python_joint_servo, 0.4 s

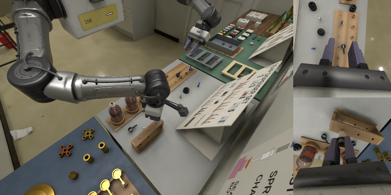R joints 77 25 -88 78 79 -84 24, 600 -123 144, 0 0 -100, 50 -87 0, 14. L joints 58 66 -67 105 117 -65 113, 470 270 206, -5 -70 -71, -100 7 0, 32. Torso joints 378. Base. Camera 789 -329 608, -47 41 -78, 69 73 -3
right.servo_j([1.340, 0.439, -1.536, 1.367, 1.378, -1.463, 0.412])
right.gripper.move(0.014)
left.servo_j([1.014, 1.144, -1.164, 1.830, 2.037, -1.139, 1.972])
left.gripper.move(0.032)
torso.move(0.378)
base.move(0.000, 0.000, 0.000)

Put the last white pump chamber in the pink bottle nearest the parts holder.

right.servo_j([1.415, 0.454, -1.494, 1.412, 1.430, -1.551, 0.431])
right.gripper.move(0.010)
